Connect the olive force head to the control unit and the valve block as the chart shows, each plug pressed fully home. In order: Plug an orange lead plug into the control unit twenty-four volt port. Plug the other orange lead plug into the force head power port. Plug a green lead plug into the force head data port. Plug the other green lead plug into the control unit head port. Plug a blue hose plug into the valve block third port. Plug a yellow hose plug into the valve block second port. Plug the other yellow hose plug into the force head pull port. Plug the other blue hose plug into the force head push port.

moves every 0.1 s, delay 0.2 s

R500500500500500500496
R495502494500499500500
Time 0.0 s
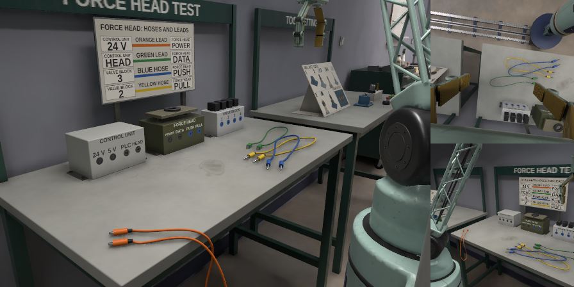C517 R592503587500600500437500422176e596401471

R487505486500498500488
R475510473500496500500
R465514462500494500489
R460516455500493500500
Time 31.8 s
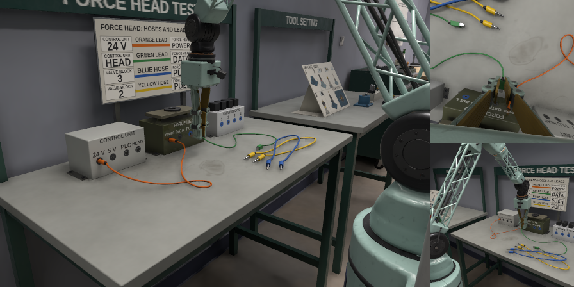C517 R483575528496600503441500419014e539408462

R489502509
R495500505501500501500
hold
R500500500
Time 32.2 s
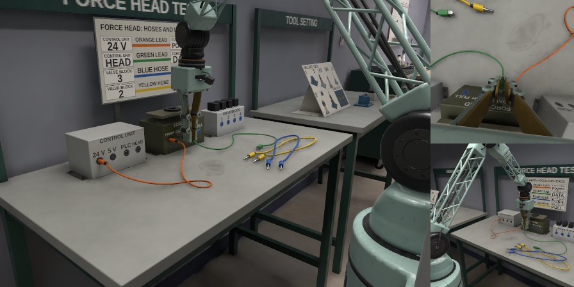C517 R477576533495600504437500422014e536411464

hold
hold
R499499501
R498499502501499501500
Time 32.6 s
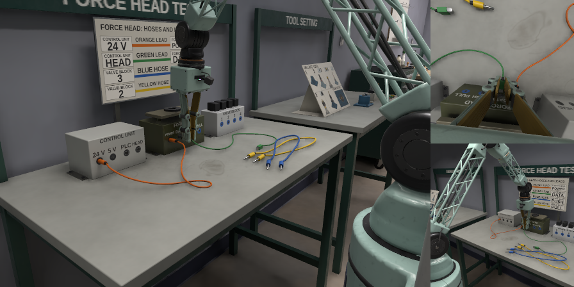C517 R476577533495600504437500422014e536411464

R497499503
R497499503
R497500503
R496500503
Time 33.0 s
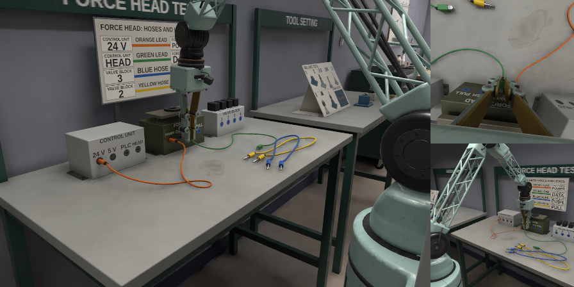C517 R475576534494600505438500422014e536411464

R495500504
R495500504
R495500504
R495500504
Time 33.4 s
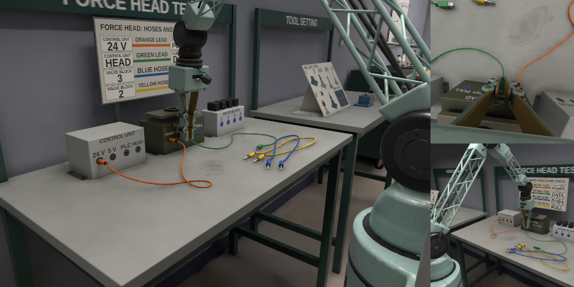C517 R474576535494600504438500422014e535412465

R494500504
R494500505
R493500506
R492500507
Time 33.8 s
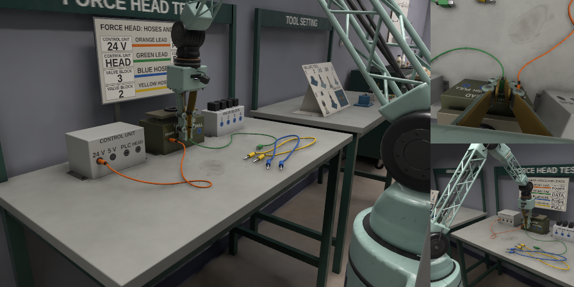C517 R473576536495600504438500422014e534413466

R493500505
hold
R495501504
R497501503
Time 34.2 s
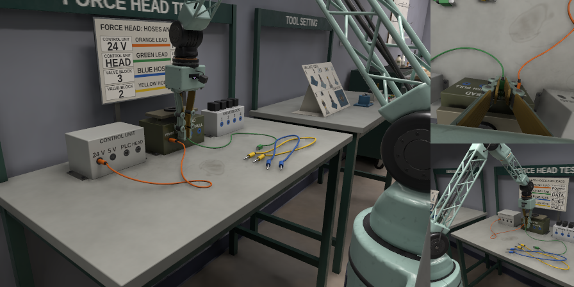C517 R472576537496600504438500422014e533414467

R499500501
R500500500
R501500499
hold
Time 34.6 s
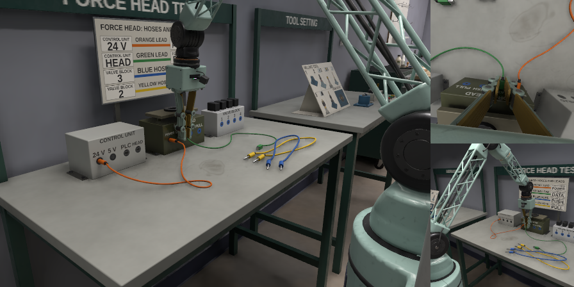C517 R472576537494600505438500422014e534413466

hold
R500500500500500500500
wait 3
R500500500500500500516
hold
hold
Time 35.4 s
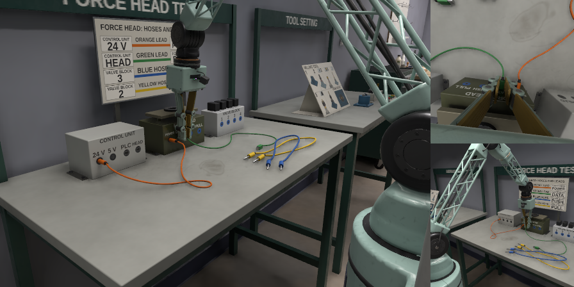C517 R472576537494600505438500422014e534413466

hold
R500499500
R502489499500498500500
R505477498500495500500
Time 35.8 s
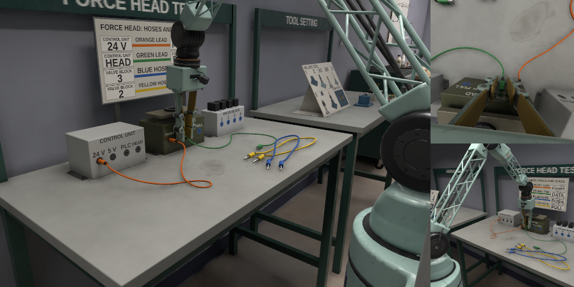C517 R472576537494600505438500422030e534413466

R514465498499487499500
R524461500499480499500
R534469503499475499500
R541481504499472498500
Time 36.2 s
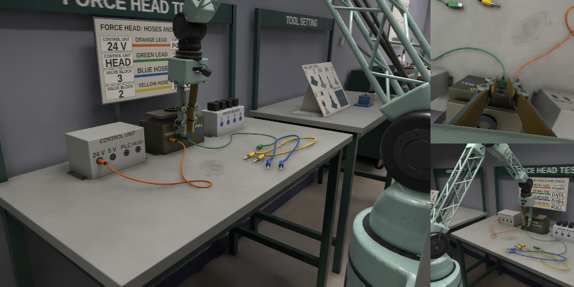C517 R476566536494600504448500415030e541407461

R543495506499471498500
R545500506499471497500
R546501507499471497500
R545501507500472497500
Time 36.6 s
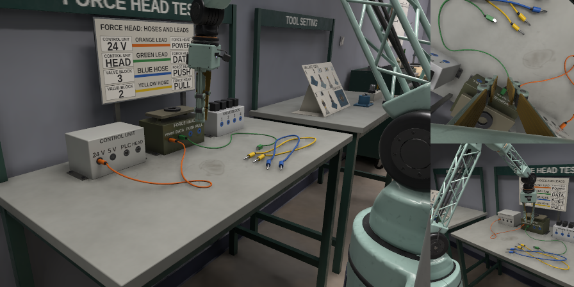C517 R492559538494600501486500401030e552403460

R546501506500472497500
R545501506500471497500
R545502507500471496500
R545502507501472496500
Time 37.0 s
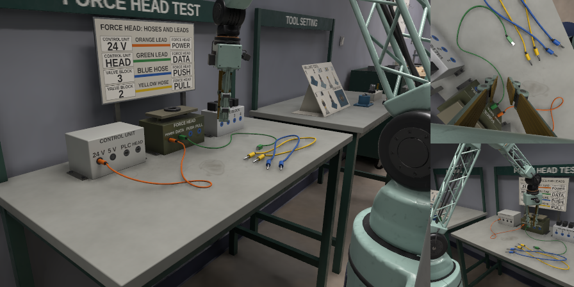C517 R511559541495600499527501404030e561401461

R545505507501472497500
R544510506501472497500
R540523506502473497500
R534536505502476497500
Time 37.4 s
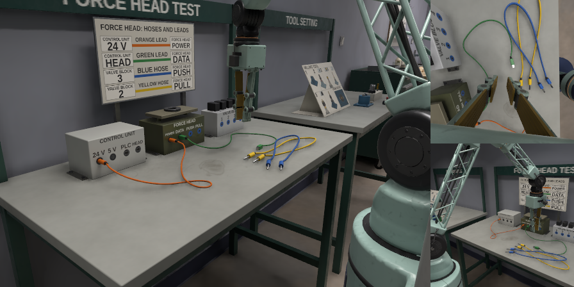C517 R530561543498600499563501423030e568400463

R523539504501483498500
R512534502501491498500
R505522500501496499500
R502514500501498499500
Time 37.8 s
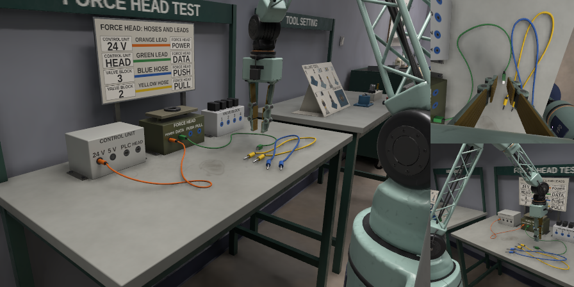C517 R542574546499600500584500445030e570404471

R501506500
R499503500
hold
hold
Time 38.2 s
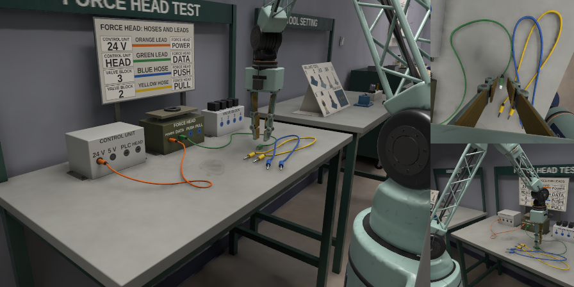C517 R542579545500600500585500447030e569405473

R499502501497500496488
R497505502495500492500
R495508503492500487500
R495508503491500485500
